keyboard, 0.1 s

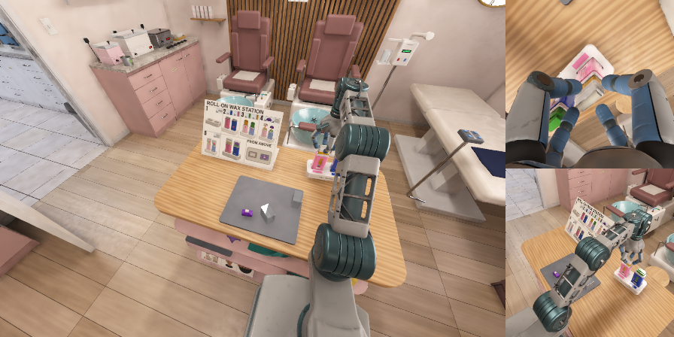R 332 526 619, 0 100 0, 20 0 98, 35, tips 0 -28 155, 36 0 158, 0 26 155, -36 0 158. Base. Camera 1565, 0 74 67, 100 0 0

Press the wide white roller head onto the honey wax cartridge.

> a2 r11 s2 z19 index -2 0 0 ring 2 0 0
